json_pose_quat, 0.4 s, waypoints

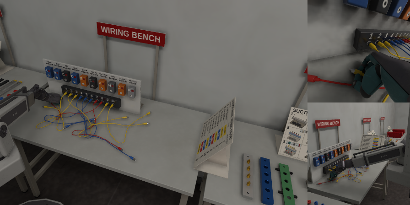R 615 374 -5, 22 38 -90, 86 -50 0, 0, tips 19 36 103, 19 59 104, 7 32 76, -8 29 69, -16 31 60. Base. Camera -146 -984 1047, 68 44 -58, 58 -81 6
{"arm": {"position": [0.615, 0.374, -0.005], "rotation": [0.114, -0.845, -0.485, -0.196], "gripper": 0.000, "thumb": [0.019, 0.036, 0.103], "index": [0.019, 0.059, 0.104], "middle": [0.007, 0.032, 0.076], "ring": [-0.008, 0.029, 0.069], "little": [-0.016, 0.031, 0.060]}, "base": [0.000, 0.000, 0.000]}

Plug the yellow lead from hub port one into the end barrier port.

{"arm": {"position": [0.617, 0.373, 0.012], "rotation": [0.113, -0.845, -0.485, -0.196], "thumb": [0.018, 0.039, 0.101], "index": [0.019, 0.055, 0.102], "middle": [0.007, 0.032, 0.072], "ring": [-0.008, 0.028, 0.065], "little": [-0.016, 0.031, 0.058]}}
